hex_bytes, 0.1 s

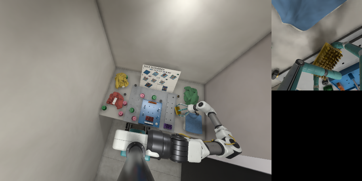R 486 1199 288, -37 92 11, -91 -33 -27, 93, tips 0 53 154, 46 24 200, -47 25 200. Base. Camera 2032, -1 91 40, 100 1 0

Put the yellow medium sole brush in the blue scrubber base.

7F48287E08118177D68E3800800800800800800800800800800800800
